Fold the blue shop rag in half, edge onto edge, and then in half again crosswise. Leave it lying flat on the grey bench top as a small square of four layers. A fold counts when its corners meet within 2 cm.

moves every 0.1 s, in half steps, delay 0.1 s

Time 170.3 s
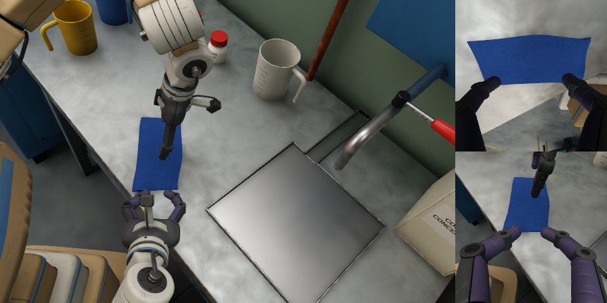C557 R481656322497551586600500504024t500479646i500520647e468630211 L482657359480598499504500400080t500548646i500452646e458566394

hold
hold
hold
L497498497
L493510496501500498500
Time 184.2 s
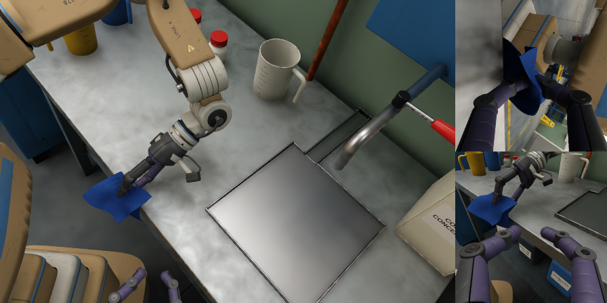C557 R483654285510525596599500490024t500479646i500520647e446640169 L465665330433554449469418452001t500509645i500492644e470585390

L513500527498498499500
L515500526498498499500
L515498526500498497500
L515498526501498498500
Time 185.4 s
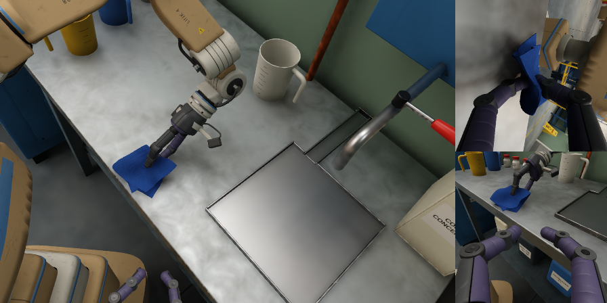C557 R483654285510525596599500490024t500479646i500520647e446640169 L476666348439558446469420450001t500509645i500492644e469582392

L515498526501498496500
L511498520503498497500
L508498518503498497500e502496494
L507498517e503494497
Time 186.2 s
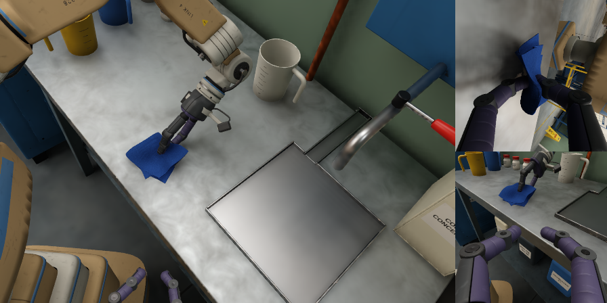C557 R483654285510525596599500490024t500479646i500520647e446640169 L481666356443561445467422447001t500509645i500492644e468581391

R488498516497502503500
R479498537496506505500
R471498549493506505500
R467500556492506506500
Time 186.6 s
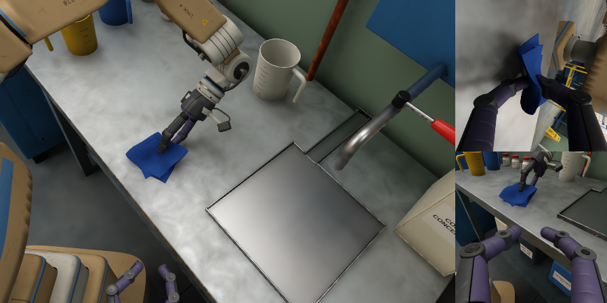C557 R481654288511526596599502488024t500479646i500520647e447642172 L481666356443561445467422447001t500509645i500492644e468581391

R465502565492506506500
R464504572493506505500
R464506575493506505500
R463508579492506506500
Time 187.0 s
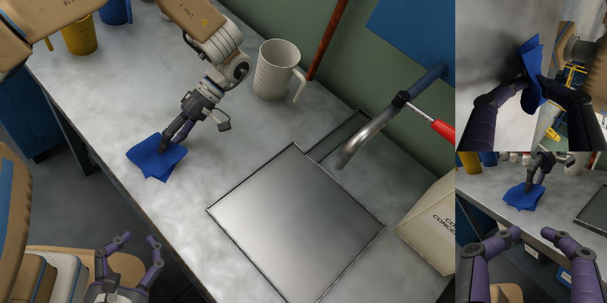C557 R474655303514532594599505484024t500479646i500520647e452646184 L481666357443561445467422447001t500509645i500492644e468581391

R468510580493506505500e519512585
R470512580493508505500e515510587
R475516578493508505500e508508589
R483518575493506505500
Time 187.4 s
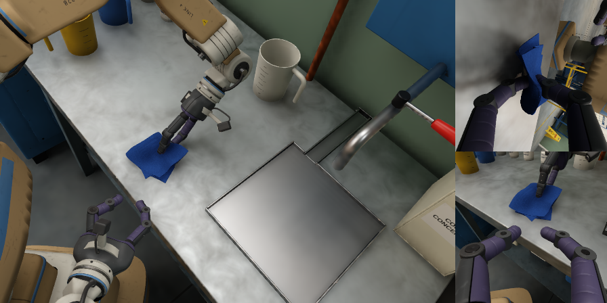C557 R467658321517538591597508478024t500479646i500520647e456649203 L481667357443561445467422447001t500509645i500492644e468581391

R491522566493506505500
R496524560492506506500e477516573
R502522549493506505500e476514561
R506520536493506505500
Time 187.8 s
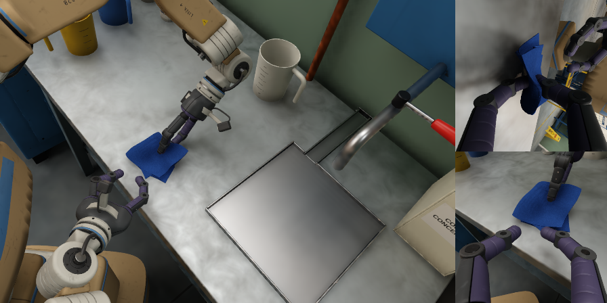C557 R465663337519544588596511473024t500479646i500520647e454652221 L481666357443561445467422447001t500509645i500492644e468581391

R504512520
hold
hold
hold
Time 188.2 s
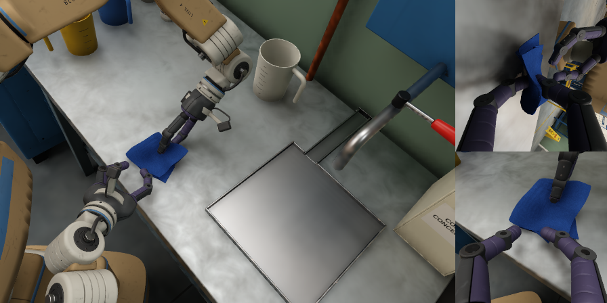C557 R466666342520547586595512471024t500479646i500520647e452652227 L481667357443561445467422447001t500509645i500492644e468581391

R503506500
R507514504
R505514504
R502510501
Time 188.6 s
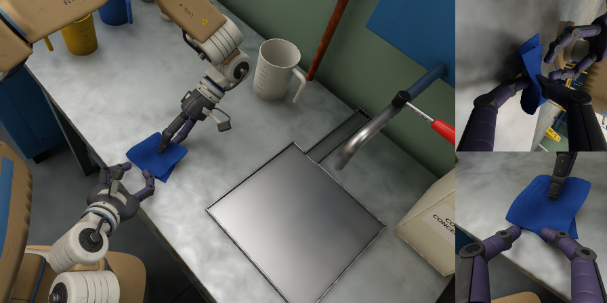C557 R467669343521547586595512471024t500479646i500520647e452652227 L481667357443561445467422447001t500509645i500492644e468581391

R498506499
R498504499
hold
hold
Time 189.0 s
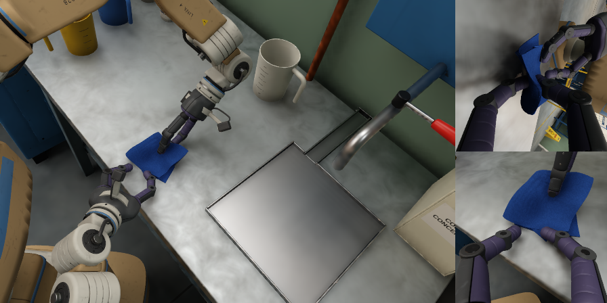C557 R467671343521547586595512471024t500479646i500520647e451653227 L481667357443561445467422447001t500509645i500492644e468581391

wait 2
R500500497
Ri500501500
R501498496
R505498494
R508498494
R509498492
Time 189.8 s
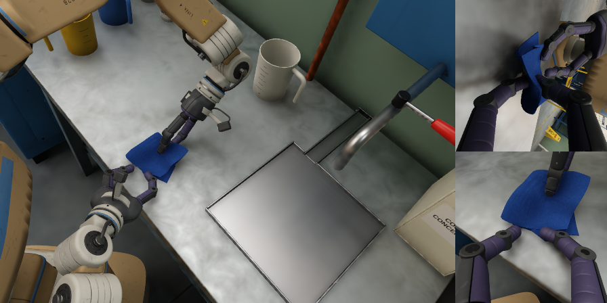C557 R468671342521547586595512471023t500479646i500519646e452653226 L481667357443561445467422447001t500509645i500492644e468581391

R509500492i500502501
R508500494i500503501
R508498494
R508498494
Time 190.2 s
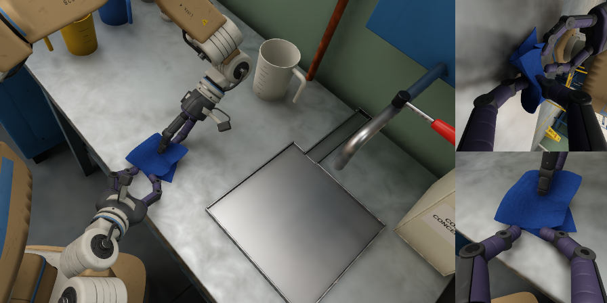C557 R471671341521547586595512471023t500479646i500519646e452652225 L481666357443561445467422447001t500509645i500492644e468581391

R508498497i500504501
R508498497
R508498497
R507500495i500504501
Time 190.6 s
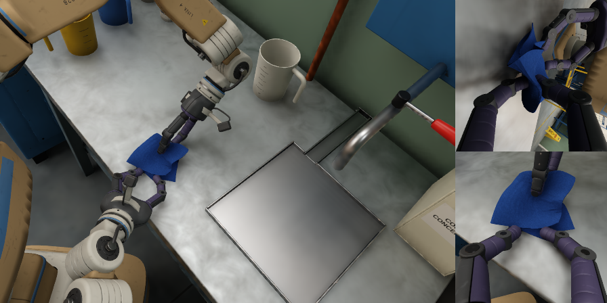C557 R473671340521547586595512471023t500479646i500519646e453652225 L481667357443561445467422447001t500509645i500492644e468581391

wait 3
Ri500505501
L497496500t500489494i500515493
L500494503t500499498i500503498
L502494504t500511500i500489501
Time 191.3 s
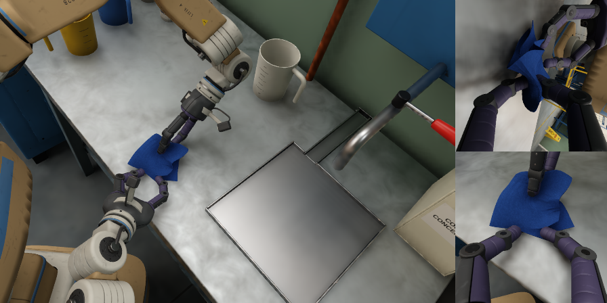C557 R474671340521547586595512471024t500479646i500520646e453652225 L481666357443561445467422447001t500510645i500492644e468581391

L500494503t500514501i500485502
Ri500501500 L500494503t500513501i500485502
Rt500505499i500492498 L502494504501500498500t500506501i500492502
Rt500510497i500485495 L505494510503500497500
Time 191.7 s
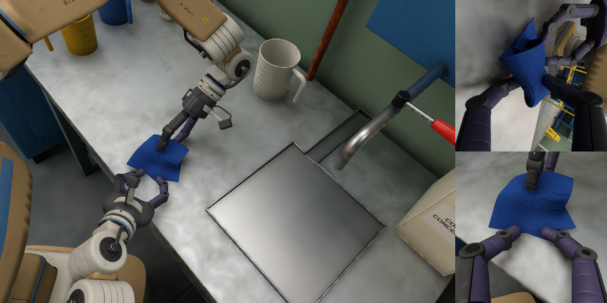C557 R474671340521547586595512471025t500479646i500520646e453652225 L482666358443561445467422447027t500523646i500479646e469580391

R496498499t500512496i500482493 L511494518504500495500i500499500
Rt500495502i500507503 L513494525505500497500
Rt500491503 L515496529508500497500
Ri500513504 L516494527510500495500
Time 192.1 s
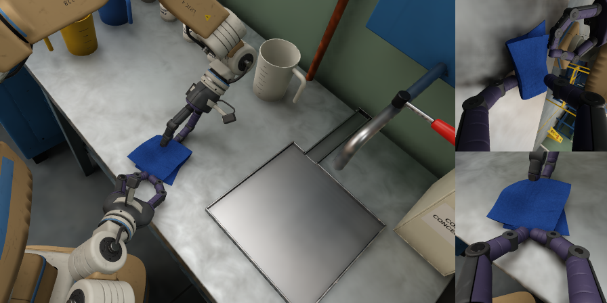C557 R474671340521547586595512471003t500488643i500508642e453652225 L485665362445564447465424445032t500525646i500476647e469580390

Ri500507501 L516494524508500494500
Ri500505501 L508488518511496494500
Ri500504501 L502478510518488494500
Ri500504501 L500468503522482496500
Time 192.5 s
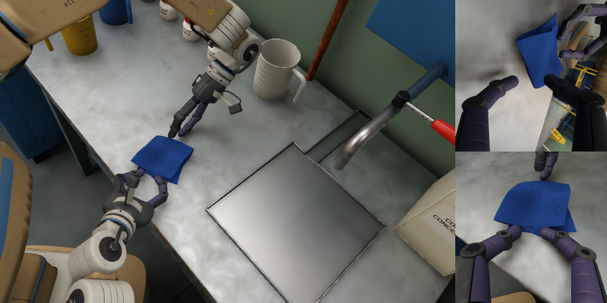C557 R474671340521547586595512471023t500479646i500519646e453652225 L488665368448570451463430439033t500525646i500476646e469577389

L497462497524482494500e473444495
L494460492524482494500
L489460485524480494500
L486462483524480494500e465460504
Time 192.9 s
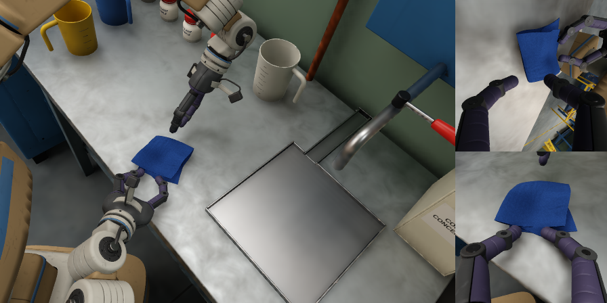C557 R474671340521547586595512471024t500479646i500520646e453652225 L488658368458580457470443423033t500525646i500476646e462565389

L484466478524482494500e467468508
L484470478522482496500e469474508
L486474480522482496500e474480506
Ri500502501 L487480484518486494500e483488504
